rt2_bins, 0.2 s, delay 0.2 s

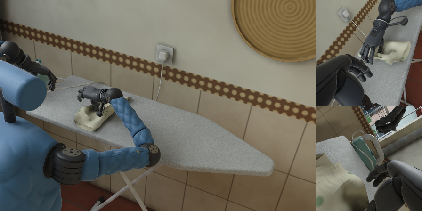R 586 -20 915, 38 36 -85, 1 92 39, 66, tips 16 5 124, 27 87 124, 6 88 124, -16 88 121. L 451 122 1022, 0 0 -100, -81 59 0, 60, tips 17 -9 123, 27 -85 124, 6 -85 124, -16 -85 121. Camera -645 -861 1930, 77 31 -56, 42 -91 7

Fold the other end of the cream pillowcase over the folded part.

0 129 128 128 128 128 128 79 128 128 128 128 128 128 128 128 128 128 128 128 128 128 128 128 128 128 97 128 128 128 128 128 128 128 128 128 128 128 128
